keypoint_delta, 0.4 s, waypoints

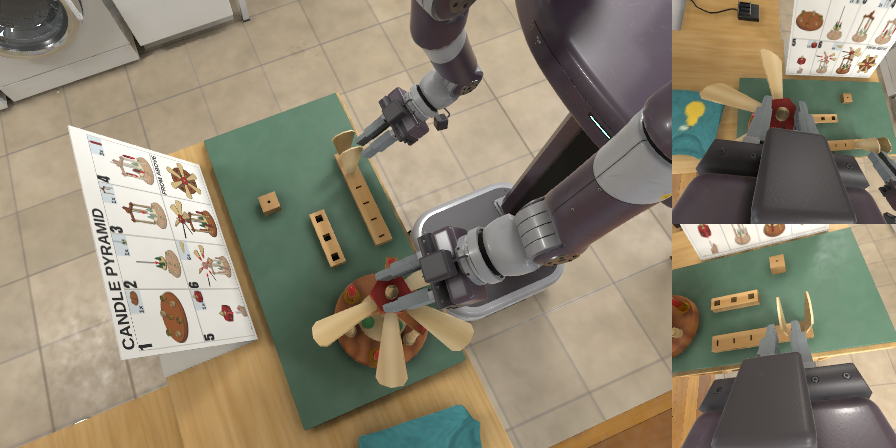R 30 817 469, -73 61 -29, -37 0 93, 21. L 53 634 135, -75 65 -16, -21 -1 98, 34. Camera 932, -4 94 35, 100 4 0

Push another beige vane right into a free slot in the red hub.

R466530484500500500500501500 L500500499
